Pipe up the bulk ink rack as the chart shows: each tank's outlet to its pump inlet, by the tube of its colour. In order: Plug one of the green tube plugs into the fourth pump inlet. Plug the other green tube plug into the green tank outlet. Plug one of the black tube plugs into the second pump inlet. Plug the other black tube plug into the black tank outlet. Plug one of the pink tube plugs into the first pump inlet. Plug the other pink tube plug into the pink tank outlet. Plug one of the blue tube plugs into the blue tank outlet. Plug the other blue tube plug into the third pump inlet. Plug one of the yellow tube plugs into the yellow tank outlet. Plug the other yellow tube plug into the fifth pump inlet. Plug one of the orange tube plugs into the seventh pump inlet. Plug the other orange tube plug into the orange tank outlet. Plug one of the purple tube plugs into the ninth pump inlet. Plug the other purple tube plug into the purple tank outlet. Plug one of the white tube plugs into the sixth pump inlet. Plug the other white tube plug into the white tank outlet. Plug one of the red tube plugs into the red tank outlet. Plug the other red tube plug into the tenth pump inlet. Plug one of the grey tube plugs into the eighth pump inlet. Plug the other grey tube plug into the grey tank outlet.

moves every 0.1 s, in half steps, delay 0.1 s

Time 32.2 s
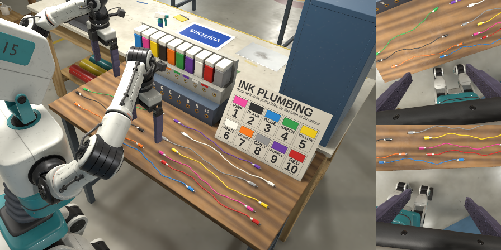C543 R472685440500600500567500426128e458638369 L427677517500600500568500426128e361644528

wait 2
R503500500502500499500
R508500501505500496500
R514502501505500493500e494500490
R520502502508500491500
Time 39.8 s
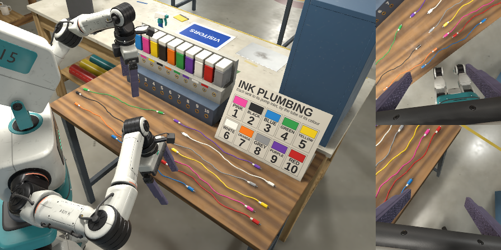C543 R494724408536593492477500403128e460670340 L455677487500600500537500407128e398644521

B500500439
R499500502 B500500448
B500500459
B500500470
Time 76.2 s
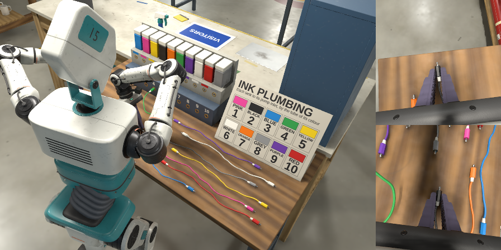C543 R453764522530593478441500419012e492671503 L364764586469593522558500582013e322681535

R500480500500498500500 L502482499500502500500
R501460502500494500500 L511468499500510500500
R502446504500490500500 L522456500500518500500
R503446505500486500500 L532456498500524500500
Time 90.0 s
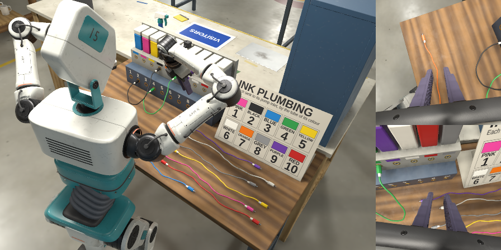C543 R507712530531593522558500419025e538658461 L406721543475593527573500568026e349648531

B500500499
B500500493
B500500481
B500500467
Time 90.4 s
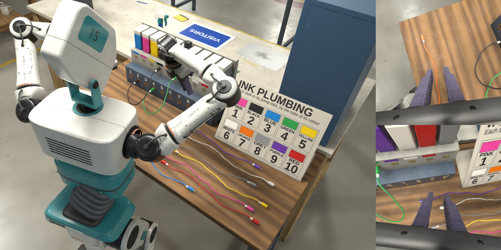C543 R508711528531593521557500418025e538658460 L408721543475593527574500567026e350648531

R504500498 L502500499 B500500454
L503500501 B500500444
L503500501 B500500436
B500500431
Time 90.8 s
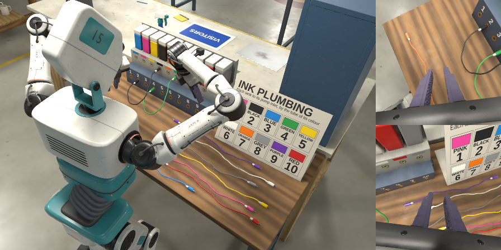C543 R521711513534593516544500410025e540658444 L423721543479593530583500555026e363648539

B500500428
R500500497 B500500428
B500500430
R500500500 B500500436
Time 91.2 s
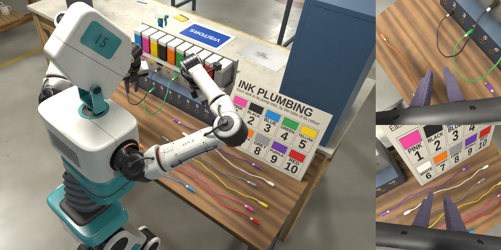C543 R535712488537593509523500403025e538659416 L446721539486593534593501536026e386648549

B500500444
R499500502 B500500454
R499500502 B500500466
B500500480
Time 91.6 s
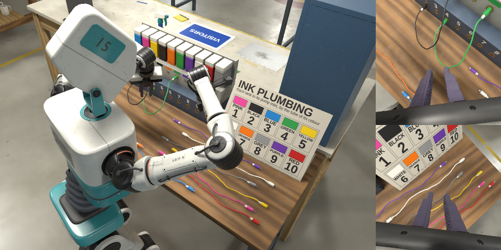C543 R541712468538593503507500400025e531659395 L462721533492593536598501520026e406648552

R499500502 L497500501 B500500492
R500500504
hold
R500500500
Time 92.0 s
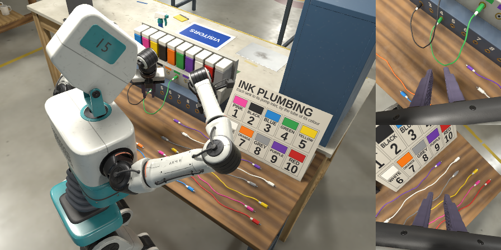C543 R541712466538593501504500400025e530658391 L464721532493593536598500517026e410648553

L500500500
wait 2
R505502491500502500500 L502502492500498500500
R510506480500506500500 L504502481500494500500
R519512465500512500500 L509506466500486500500
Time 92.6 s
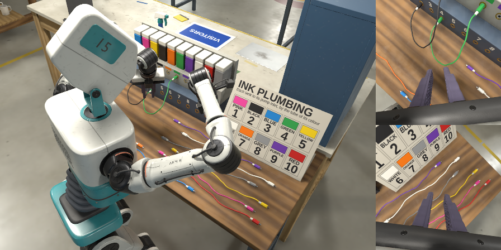C543 R542712465538593501504500400025e530659391 L464722531493593536598500518026e410648553

R527516451500518500500 L516510451500480500503
R534520436500522500500 L518514439500476500500
R538522425500524500500 L519516434500474500500
R538526425500526500500 L520518433500472500500e557490448
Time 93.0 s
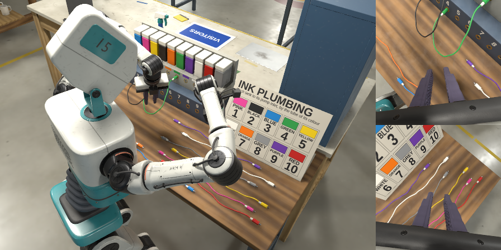C543 R547715455538592496491500400025e530663383 L467724521488593535595501532026e420646546

R539530428500526500503 L521520431500472500495
R539536428500526500500e494528452 L523524432501472498500
R537540431500526500500 L523528432499472497500
R537544436500526500500 L521534435498470499500
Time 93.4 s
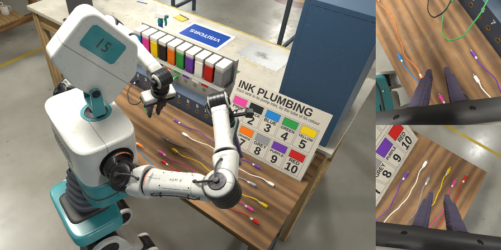C543 R556722438536593490471500404025e530670371 L471728506480593532586500552025e433645534

R536550440498528499497 L522540441498470499500
R535556446498526499500 L523544446500474500500
R531564453500524500500 L523550451500476500500
R526572462500522500500 L521558461498478499500
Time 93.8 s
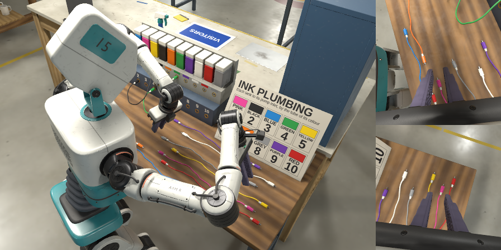C543 R564733425533593482452500412026e529678363 L476737492474593527572500569024e445649524

R519574472500518500500 L517562473498480499500e531530476
R512566484500512500500e501514498 L512556484499486497500
R506552494501508498500 L508544491499494497500
R503534499 L504530498
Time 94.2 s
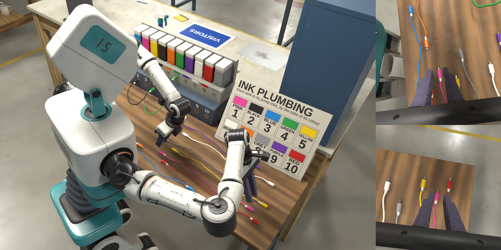C543 R569749418530593478441500420023e529683361 L480750486470593523561500579024e452656518

R500522500 L502518501
R500510500500500500500 L502508501500500500500
hold
R500500500 L500500500
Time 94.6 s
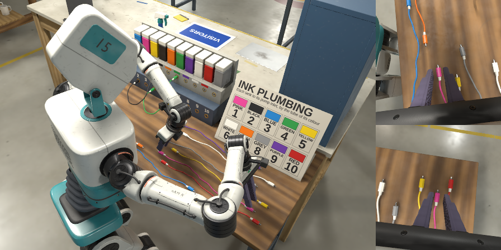C543 R569755418530593477439500421023e529684361 L481754485470593523560500580024e454658518

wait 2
R499504502 L500504500
R499508502 L501508498
R499514502 L499514497
R499520502 L501522498500498500500
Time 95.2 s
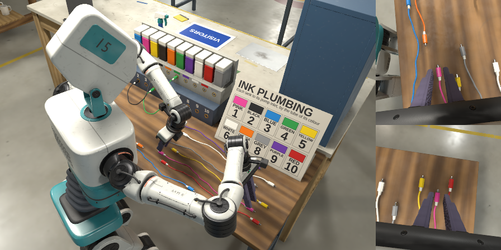C543 R569755418530593477439500421023e529685361 L481755485470593523560500580024e454659518

R498526503500498500500 L501528498
R498530503 L501530498
R499526502 L500526500
R499522502 L500522500e506518509
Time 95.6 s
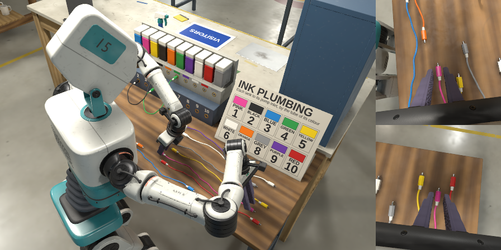C543 R569761419530593477440500420023e530686362 L481761485470593522560500580024e456662517

R499514502 L500516500
R499508502 L498510499e504516512
hold
hold
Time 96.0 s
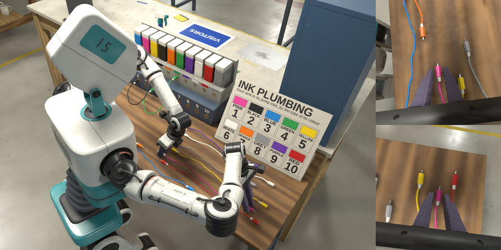C543 R568764419530593477440500420023e530687363 L481765485470593522560500580024e458666519

hold
R500500500500500500477 L499500502500500500476
hold
hold
hold
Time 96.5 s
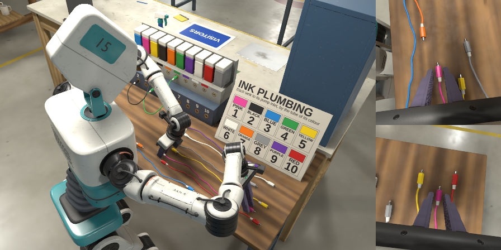C543 R568764419530593478440500420023e531687363 L481765485470593522560500580024e458666519

hold
hold
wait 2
R500490500 L501490498
R500478500 L503478499
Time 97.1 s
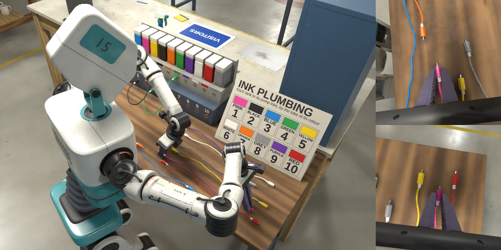C543 R568764419530593478440500420013e531687363 L481765485470593522560500580013e458666519

R499460502500498500500 L501462503500502500500
R497442505 L498446503500504500500
R492428509500496500500 L499430509500508500500
R487422513499492502500 L502422515500512500500
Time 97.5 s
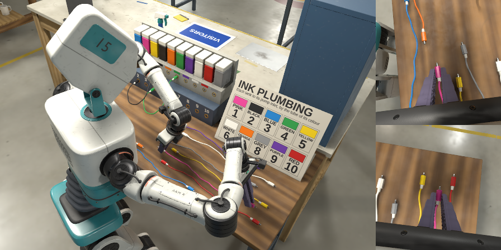C543 R568756420531593478441501420013e530685362 L481756485471593523561500579013e455662520

R483422520499488502500e498468508 L501422522499518502500
R479426527498486499500 L501424526501522503500
R474430531498484499500 L502432532502526501500
R470436533499482502500 L504440535502530501500
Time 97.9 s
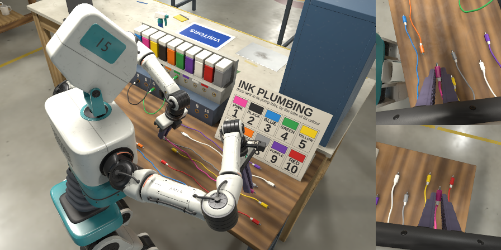C543 R564739424533593480448500415013e529679363 L481739490474593526571500571013e449654524

R467446536499480502500 L504448535502532501500
R466456538500480500500 L504456535500532500500
R467462539500480500500 L503462534500532500500
R469466540502480501500e498472522 L503468534502532501500e472486518
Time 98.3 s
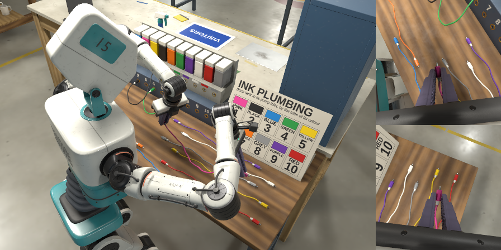C543 R557726432535592485461500408013e529673367 L482727497481593532586500552013e443650528

R469472540502480501500 L504474535502532501500
R468476537500480500500 L503478534500532500500
R468480537500480500500 L504480535500530500500
R468482537500480500500 L504482535500530500500
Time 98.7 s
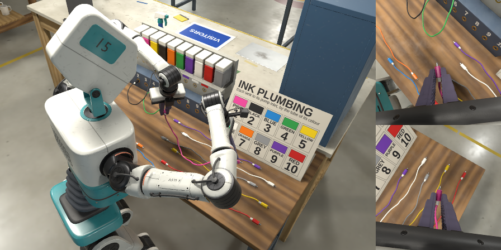C543 R550720440537593491476500403013e529668372 L483721505489593536596500529013e437648533

R468486537501480503500 L505486534500532500500
R470488538501480503500 L503488534502532501500
R471490536500480500500 L503490534502532501500
R469492535500482500500e495482523 L503494534500532500500
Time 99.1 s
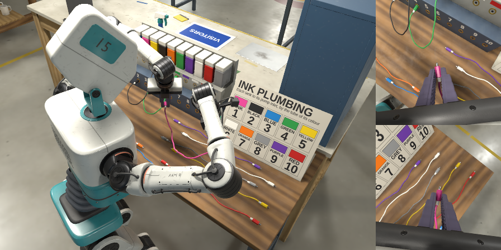C543 R543716449537593497491500400013e530664377 L484717513498593537600500504013e431648540

R468492537500480500500 L503496534500532500500e467508531
R468492537500480500500 L503496534500530500500
R467494539502480501500 L504496535500530500500
R467498539502480501500 L504500535500532500500
